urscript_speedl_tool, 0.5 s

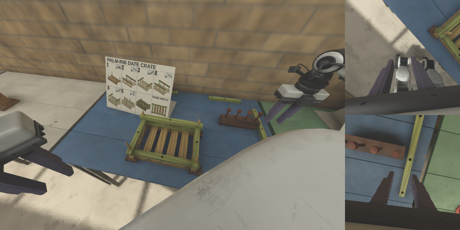R 456 400 330, -1 100 -1, 99 0 -14, 42. L -271 293 67, 0 100 0, 73 0 69, 42. Base. Camera 1332, 0 75 67, 100 0 0

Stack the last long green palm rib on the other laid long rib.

speedl(in_tool([0.005, 0.037, 0.144, 0.00, 0.00, 0.09]), a=5) # right
rq_move(170) # right
speedl(in_tool([0.000, 0.000, 0.000, 0.00, 0.00, 0.00]), a=5) # left
rq_move(171) # left
set_base([0.000, 0.000, 0.000])
